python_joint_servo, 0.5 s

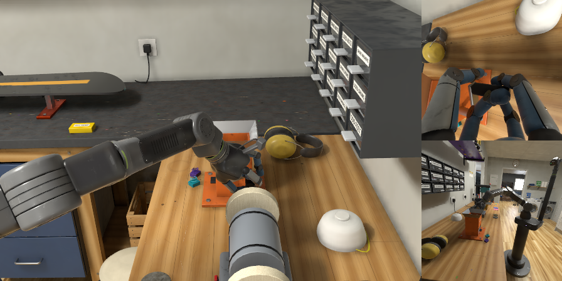R joints -119 -59 -106 81 102 -46 25, 709 -208 107, 63 -13 -76, -77 -2 -64, 23, tips 0 -30 147, 8 1 142, -3 9 143, 21 -2 97. Camera -11 -864 710, 60 67 -44, 73 -68 -5
arm.servo_j([-2.081, -1.022, -1.852, 1.420, 1.778, -0.796, 0.439])
arm.gripper.move(0.023)
arm.move_thumb(0.000, -0.030, 0.147)
arm.move_index(0.008, 0.001, 0.142)
arm.move_middle(-0.003, 0.009, 0.143)
arm.move_ring(0.021, -0.002, 0.097)

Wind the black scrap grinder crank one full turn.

arm.servo_j([-2.154, -1.188, -1.836, 1.233, 1.998, -1.000, 0.261])
arm.gripper.move(0.015)
arm.move_index(0.003, 0.000, 0.138)
arm.move_middle(0.000, 0.001, 0.138)
arm.move_ring(0.020, 0.001, 0.105)
